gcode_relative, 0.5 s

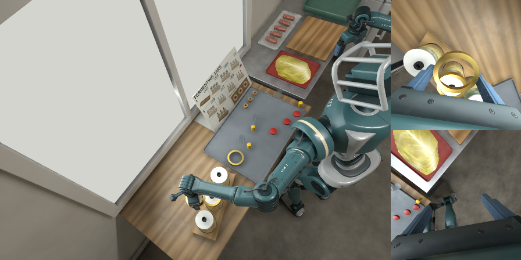R 379 -335 285, 0 0 -100, -17 -99 0, 110. L 153 728 197, 0 0 -100, 93 -36 0, 91. Base. Camera -214 710 1400, 49 -11 -87, -49 -86 -16

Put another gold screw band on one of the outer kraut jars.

T2 G91 G1 X-81.3 Y13.4 Z-5.2 A0.1 B0.2 C14.7 S82.1
